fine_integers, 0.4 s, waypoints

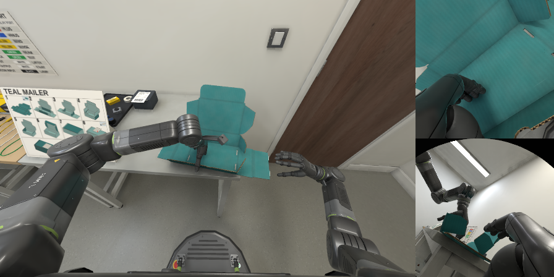R 396 -308 851, 19 91 -37, 7 37 93, 96, tips 15 -11 123, 21 100 126, 4 102 125, -12 103 122, -28 101 104. L 417 32 883, -28 6 -96, -93 21 29, 96, tips 15 14 122, 21 -100 126, 3 -101 126, -12 -99 121, -28 -98 105. Base. Camera 88 -1 1383, 67 1 -74, 1 -100 0
39601,-30802,85126,2539,24987,16866,9600,1484,-1094,12338,2117,10045,12591,411,10214,12549,-1235,10300,12172,-2791,10093,10418,41701,3217,88293,18332,-22971,-3338,9600,1463,1431,12207,2060,-9954,12610,287,-10072,12552,-1210,-9890,12147,-2819,-9847,10544,0,0,0

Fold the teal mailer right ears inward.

39664,-30096,85116,2548,24803,17143,6954,1501,600,12430,2085,9158,12521,415,8675,12549,-1222,8717,12178,-2751,8906,10952,42071,3213,87390,18375,-23056,-3245,8448,1492,-183,12615,2052,-9975,12657,390,-10184,12582,-1215,-9869,12151,-2818,-9870,10577,32,1,0
